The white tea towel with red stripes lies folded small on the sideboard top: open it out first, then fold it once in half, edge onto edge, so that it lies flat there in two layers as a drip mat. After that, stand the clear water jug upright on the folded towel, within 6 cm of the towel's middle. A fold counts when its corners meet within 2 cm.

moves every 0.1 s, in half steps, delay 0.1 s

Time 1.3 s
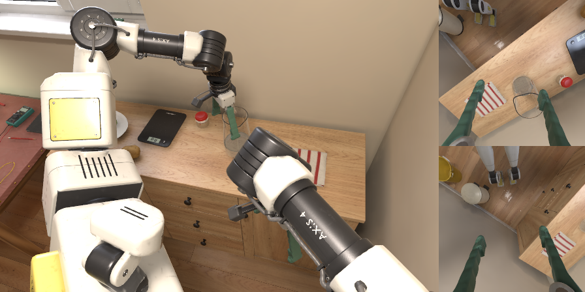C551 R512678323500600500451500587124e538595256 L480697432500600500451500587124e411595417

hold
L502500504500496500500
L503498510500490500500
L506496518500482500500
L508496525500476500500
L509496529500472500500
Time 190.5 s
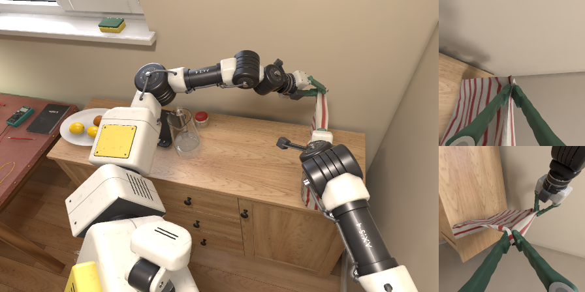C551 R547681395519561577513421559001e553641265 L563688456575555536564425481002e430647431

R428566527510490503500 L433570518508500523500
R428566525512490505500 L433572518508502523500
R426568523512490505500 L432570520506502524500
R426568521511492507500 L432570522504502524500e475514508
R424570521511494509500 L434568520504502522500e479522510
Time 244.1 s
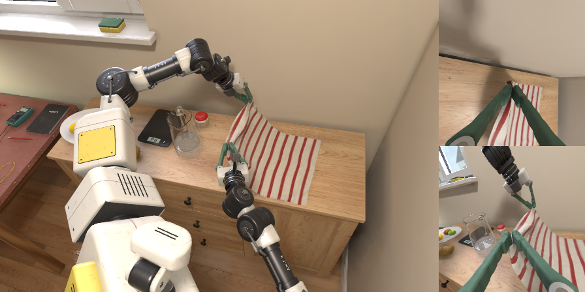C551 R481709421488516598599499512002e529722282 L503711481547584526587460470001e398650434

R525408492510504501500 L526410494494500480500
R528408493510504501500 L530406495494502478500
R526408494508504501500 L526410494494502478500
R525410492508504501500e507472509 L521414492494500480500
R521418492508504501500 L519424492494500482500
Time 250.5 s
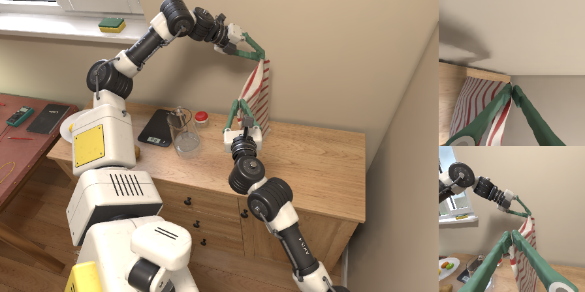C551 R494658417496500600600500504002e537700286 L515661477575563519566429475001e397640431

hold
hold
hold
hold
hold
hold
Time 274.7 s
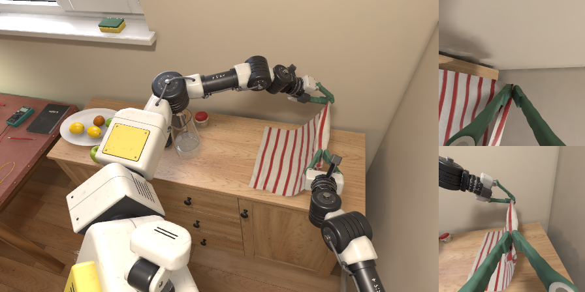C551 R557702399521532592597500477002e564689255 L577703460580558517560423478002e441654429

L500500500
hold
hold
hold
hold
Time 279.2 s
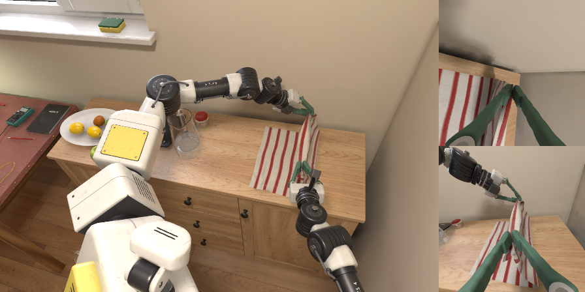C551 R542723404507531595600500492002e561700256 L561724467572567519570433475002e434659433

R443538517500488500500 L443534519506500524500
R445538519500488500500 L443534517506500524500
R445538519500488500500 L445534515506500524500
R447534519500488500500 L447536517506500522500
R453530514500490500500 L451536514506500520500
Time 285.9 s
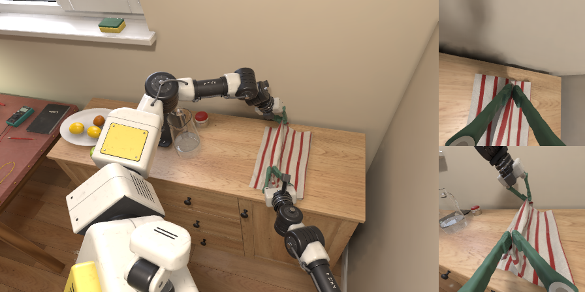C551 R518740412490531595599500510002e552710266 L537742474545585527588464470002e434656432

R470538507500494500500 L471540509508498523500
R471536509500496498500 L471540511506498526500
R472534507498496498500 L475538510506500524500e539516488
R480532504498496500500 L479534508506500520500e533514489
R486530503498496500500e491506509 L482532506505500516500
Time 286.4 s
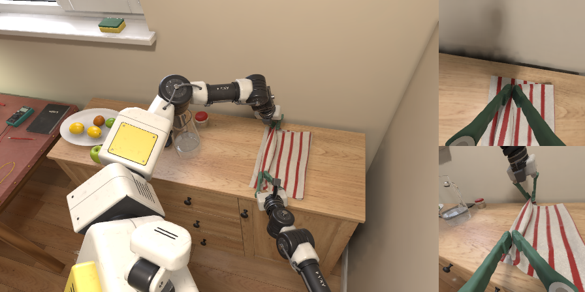C551 R511750414486532594599500515002e547715269 L530752477526591532594485468002e444658429

R488528503 L488528503505500516500
R490528503498498500500 L490528501503500514500
R490528501 L492526501503500512500
R494514503 L496514502
hold
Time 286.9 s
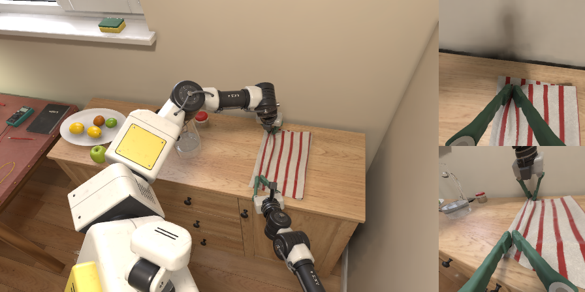C551 R507758415484533593599500517002e544717271 L526761478513592536595499468002e453661425

L500500498
hold
hold
hold
R500500500
hold
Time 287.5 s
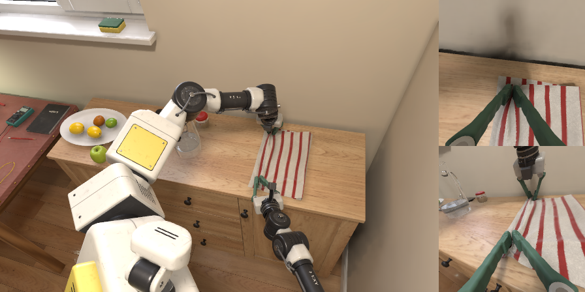C551 R507759415484533593599500517002e544718271 L526761478513592536595499468002e453661425

hold
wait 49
R500490504 L504488504504500498500
R501480506 L509478507507500493500
R501484510 L507482513511500493500
R501498510 L506496518514500495500
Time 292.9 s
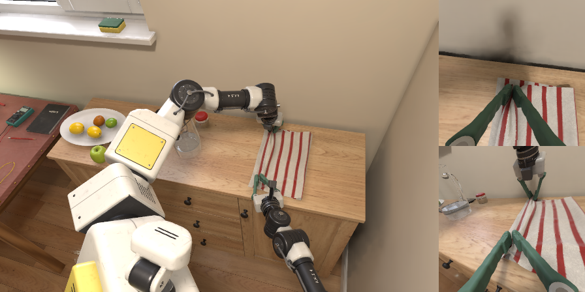C551 R507756416484533593599500517002e544716272 L527758479516591540595498468002e452660426

R499512508 L503512512510500499500
R500522502 L500522504504500504500
R500516500 L500516500502500504500
hold
L500500500
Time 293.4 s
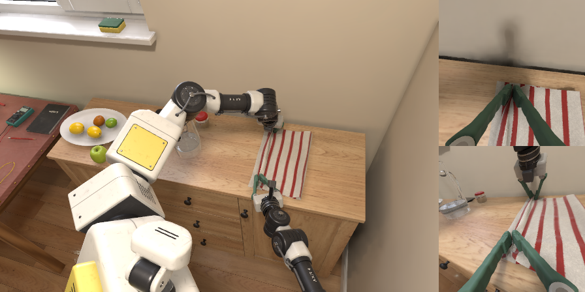C551 R507759417484533593599500517001e542717273 L528761481515588545595500468002e453661425

hold
hold
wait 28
R498498500500500500540 L498498500500500500540
R496496500500500500540 L496496500500500500540
R494496501500498500540 L496496502500500500540
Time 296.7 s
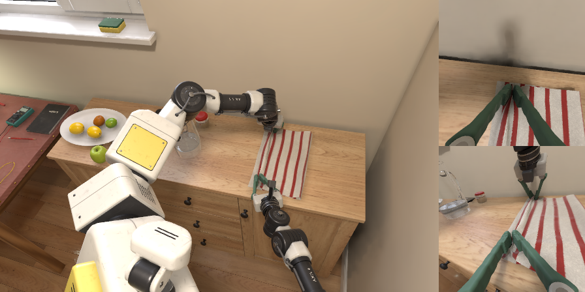C551 R507759417484533593599500517005e542717273 L528761481515588545595500468006e453661425

R494498503500498500539 L496500502500500500539
hold
hold
hold
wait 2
R500506500 L498500500
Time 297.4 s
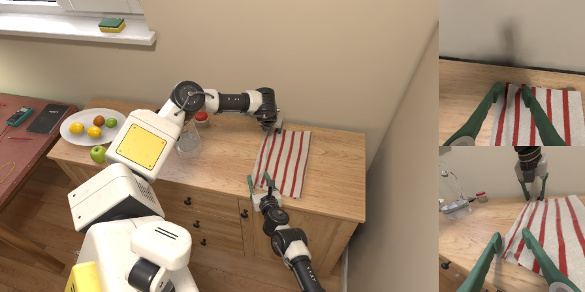C551 R506758417483533593598500518049e542717273 L527760481515588545595500468050e452661426

R500510500
R500508500
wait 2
L500500502500500500460
L498500500500500500460
L500500500500500500460
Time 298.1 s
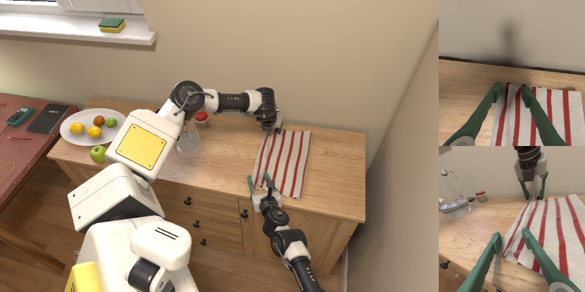C551 R506759417483533593598500518049e542718273 L527760481515588545595500468050e452660426

hold
L500502500500500500460
hold
hold
hold
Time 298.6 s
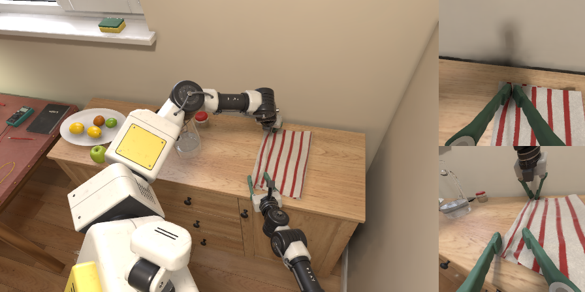C551 R506759417483533593598500518049e542718273 L526760481515588545595500468002e451660426

hold
hold
hold
hold
hold
hold
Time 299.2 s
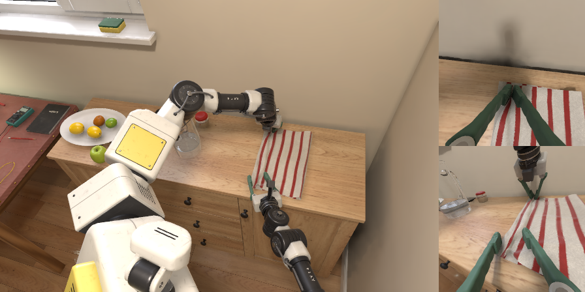C551 R506759417483533593598500518049e542718273 L526760481515588545595500468002e451660426

hold
hold
hold
hold
hold
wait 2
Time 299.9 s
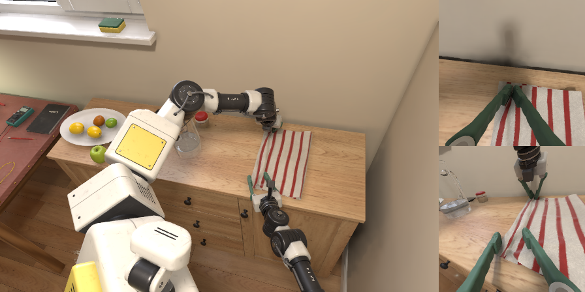C551 R506759417483533593598500518049e542718273 L526760481515588545595500468002e451660426

hold
L500500502
hold
L498488500
L494470501e486488505
L490462503
L488466505
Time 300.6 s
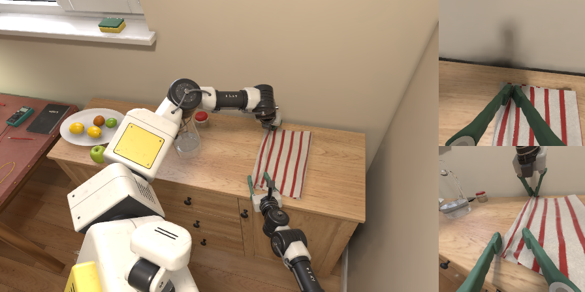C551 R506759417483533593598500518049e542718273 L526756482516588545595500468002e450659426

L490480505
L492498505
L493514507
L495526509
L495532507
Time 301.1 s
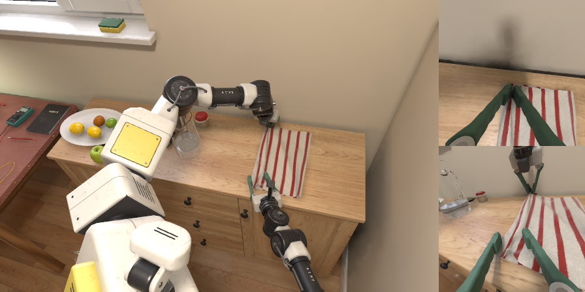C551 R506759417483533593598500518049e542717273 L523754483515588545595500468002e447657427

L496536502
L498526500
hold
hold
hold
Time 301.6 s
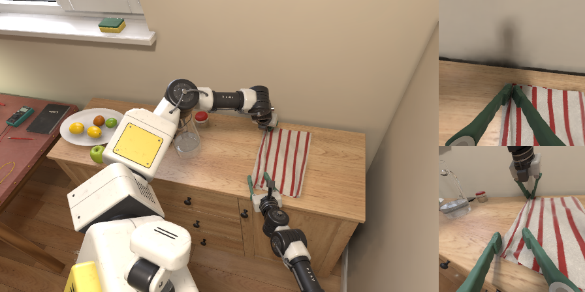C551 R506759417483533593598500518049e542717273 L522760483515588545595500468002e447660428

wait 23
R502498500 L500500502500500500540
R502490500 L500498502500500500540
R500478500 L500498500500500500540
R498468500 L500498498500500500533
R498462500
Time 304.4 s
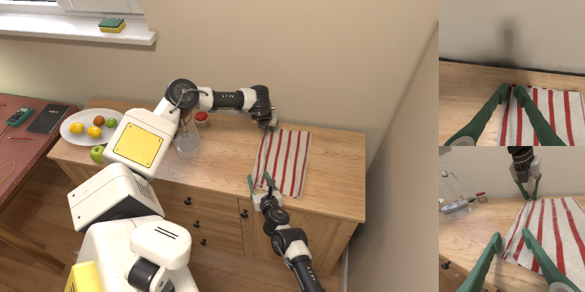C551 R506757417483533593598500518049e542716273 L522760484515588545595500468027e447660428

R500460500 L500498500
R500466498 L500486500
R499474494 L498472500
R499472488 L496458496498500500500
R499470486 L493450493496498502509
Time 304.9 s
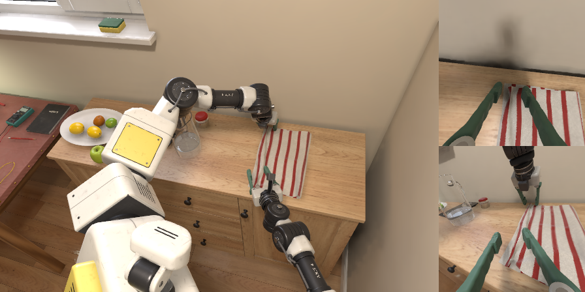C551 R506748417483534593598500518049e545712273 L522757483515588545595500468046e447658428

R496470482 L490448483494500503500
R494472480 L488450477492500503513
R494476482 L486458479492500503500e486482501
R495480486 L488470483494500503500e488488501
L493486493
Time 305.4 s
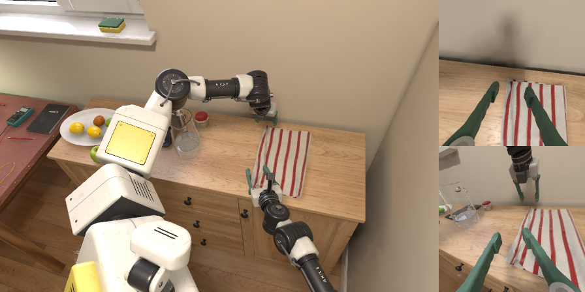C551 R505740412483533593598500518049e550709270 L520743479514590541595500468060e442650428

hold
L500502500
R498500500
R500498496500500500505 L498498500498500500505
R501496484498502500500 L490484497
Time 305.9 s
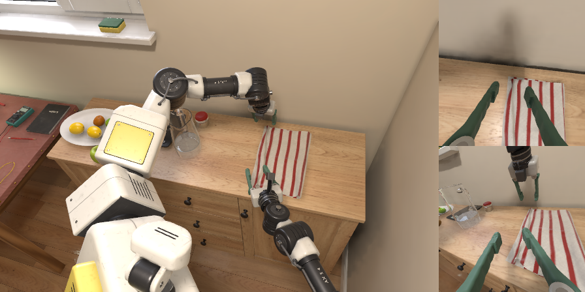C551 R505738411483534593598500518049e550708269 L519741478513591539595500468060e442649428

R503494470498504500504 L479466494496498500515
R502490454 L465444489492496503500
R503488442498504498500 L452428484490496503514
R504484437498504498500 L448420483490496503500
R505482439498504500505 L444420481490496505514e461440485
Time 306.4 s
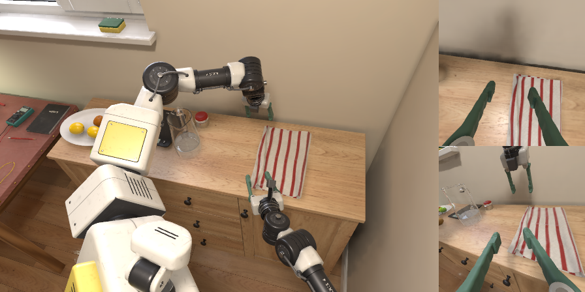C551 R505736401486535593599500515053e555708262 L511730476512593535595499470083e435643428

R504484437498504500500 L436426480490496505500e456426476
R503484440498504500506 L430432476492496503510e444428475
R501486450 L421442475492496503500e436440478
R501490464498502500500 L418452477494496503506e432448478
R502498482 L414468478496498502500e424456479
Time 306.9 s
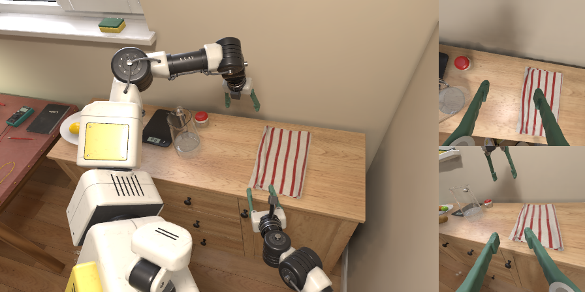C551 R506732384490536593599500511059e562706251 L493710470509595528596499473104e419625423

R500500496 L409478476496498502506e416468481
L403484475e412474480
L401484473498498502505e408488482
L401484473498496502500e407506488
L403486475498496502503e411514488
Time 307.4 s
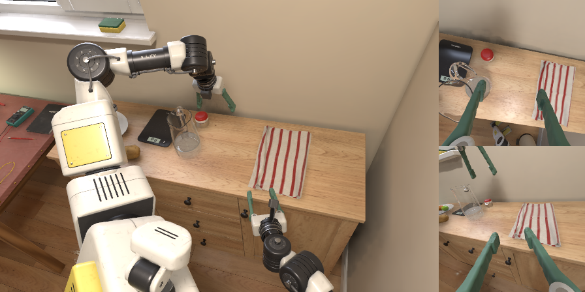C551 R506731382490537592599500511059e563706249 L468704463508596527597499475121e394618418

L408490480e417500475
L410496484e426484459
L415500488e435478452
L421504491e445476451
L435504496498500502500e460478455
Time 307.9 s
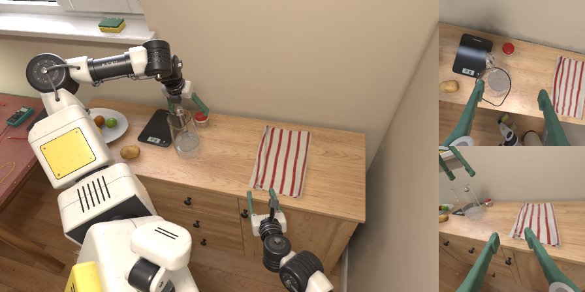C551 R506731382490537592599500511059e563706249 L443702457507596526597499476124e370618410

L449502497e469490469
L472502499
hold
L500500500
R502500500
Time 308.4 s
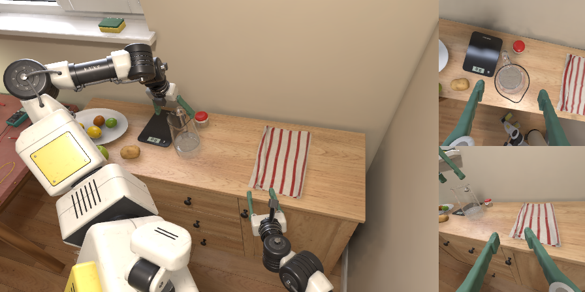C551 R506731382490537592599500511059e563706249 L431702456507596526597499476124e362616403

L500500500
hold
L500510502
L501528506
L501546510
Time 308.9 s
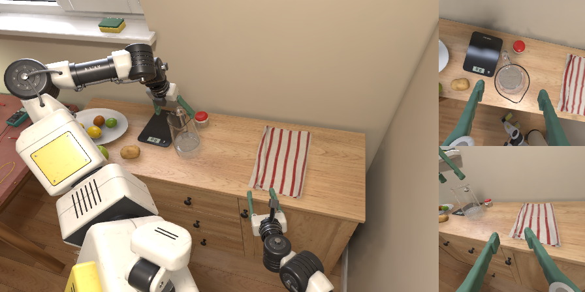C551 R507731382490537592599500510059e563706249 L431703456507596526597500476124e363616403

L503554512
L505556514
L503552514
L503546514
L505542514
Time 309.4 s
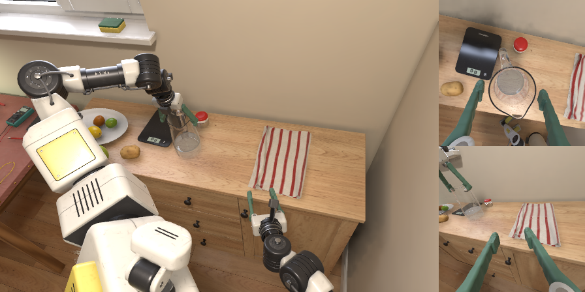C551 R507731382490537592599500510059e563706249 L432717460506597525597500476124e364623410

L505534510
L502516504
hold
hold
hold
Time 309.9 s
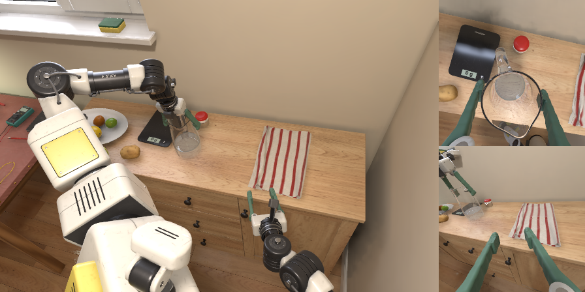C551 R507731382490537592599500510059e563706249 L433724462506596525597500476124e365627413

L500500500500500500460
L500500500500500500460
L500500500500500500460
L500500500500500500460
L502500500500500500490
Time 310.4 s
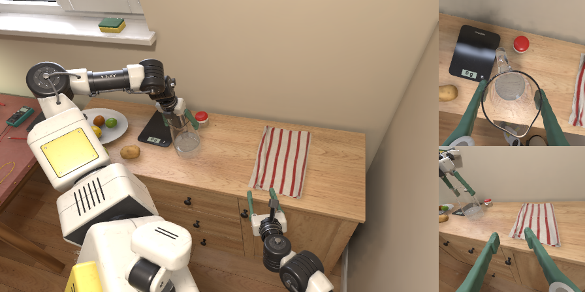C551 R507731382490537592599500510059e563706249 L433724462506596526597500476109e365626413

L502500500500500500490
L502500500500500500490
hold
hold
hold
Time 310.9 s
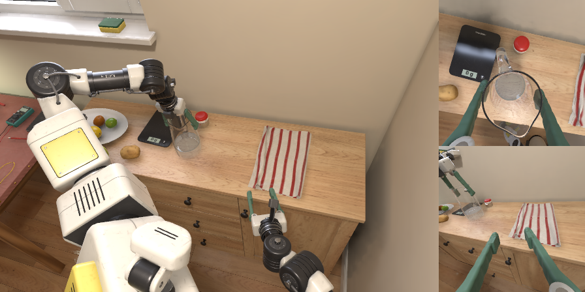C551 R507731382490537592599500510059e563706249 L433724462506596526597500476108e365626413

hold
L502482500
L500462500
L500446500
L502438496
L500454496
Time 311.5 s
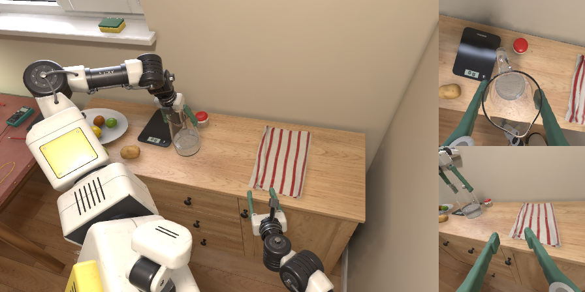C551 R507732382490537592599500510059e563706249 L433717462506597524597500476108e365624411

hold
L500494498
hold
L504490496
L520490494502504500500
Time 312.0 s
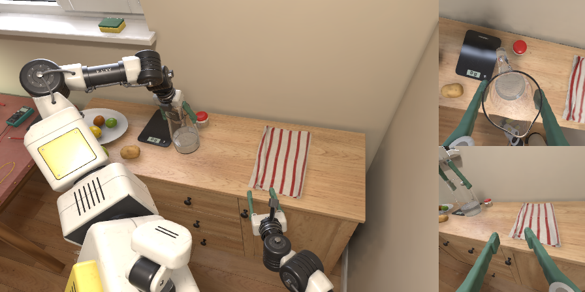C551 R507732382490537592599500510059e563706249 L433714462506597525597500476108e365622410

L541490490502508500500
L565488484500514500500
L582486478500516500500
L590488478502518498500
L591490480502518498500
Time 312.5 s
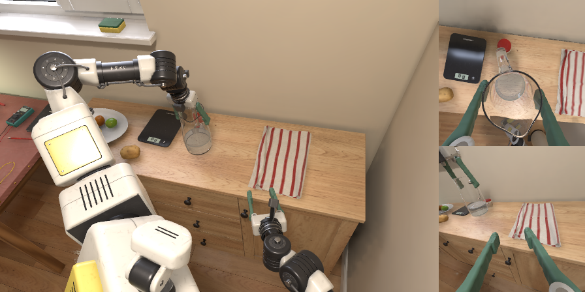C551 R507732382490537592599500510059e563706249 L449714458509597525594500466108e375619413

L587492482502518500500
L589492480502518500500
L590490478502518498500
L592488478500518498500
L590488476500518500500e573502509
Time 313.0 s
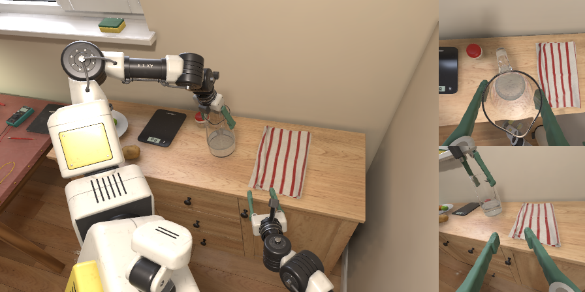C551 R507732382490537592599500510059e563706249 L474714453513596523587500450108e395614415

L590490476502518500500e566516516
L588490478502518498500e562520515
L585490480502518498500e559520513
L583490482502518498500e563522510
L585492484502518498500e565524508
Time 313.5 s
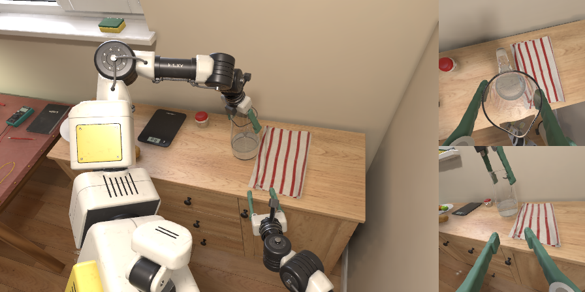C551 R507731382490537592599500510059e563706249 L499714448516597520577501436108e414617418

L587496482500518498500e569526504
L588496478500518498500e570526500
L588494478502518498500e572524496
L586490478502518498500e572524492
L569500482502514498500e559524491
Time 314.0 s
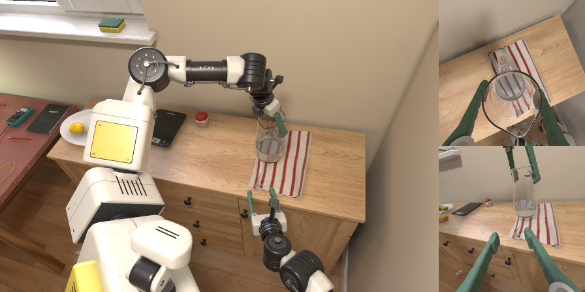C551 R507731382490537592599500510059e563706249 L524714443520597517564500423108e435625419

L547512490502510498500e542522494
L522524498e520522504
L504528502e509518507
L496524500e503512506
L496512498e500506504
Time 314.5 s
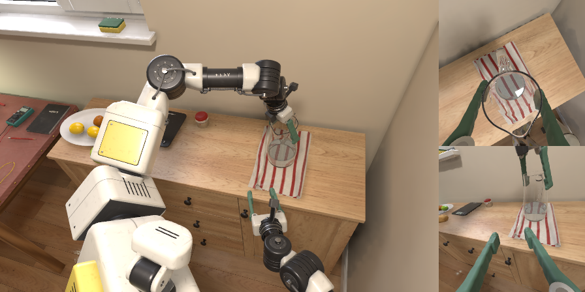C551 R507732382490537592599500510059e563706249 L533722442521596516559500420108e445632419

L498500498e500498500
Le502498498
L498496498
hold
L500504498500500500516
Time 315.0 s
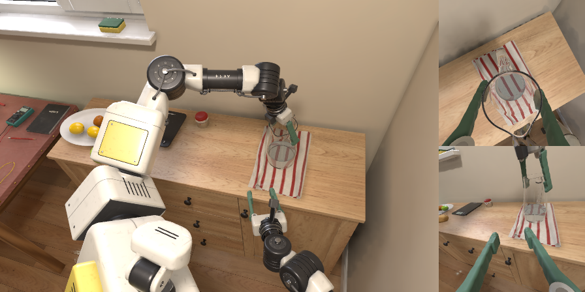C551 R507732382490537592599500510059e563706249 L533723442522596516560500420108e445633419

hold
hold
hold
hold
hold
